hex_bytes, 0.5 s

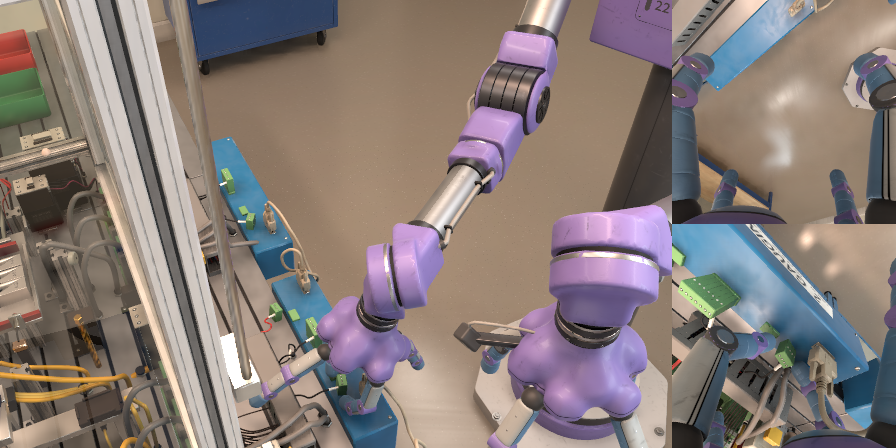R -7 945 598, -28 96 1, 37 12 -92, 35, tips 0 -27 179, 138 0 164, 0 27 179, -138 0 164. L 239 726 401, 6 100 -4, -56 6 83, 195, tips 0 110 179, 110 0 179, 0 -110 179, -110 0 179. Camera 986, -1 71 71, 100 1 0

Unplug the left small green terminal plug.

7EA7F57AB800800800D238008008008448007C78008008007F38007F6800800800800800800000800800800800800800800800800800800800
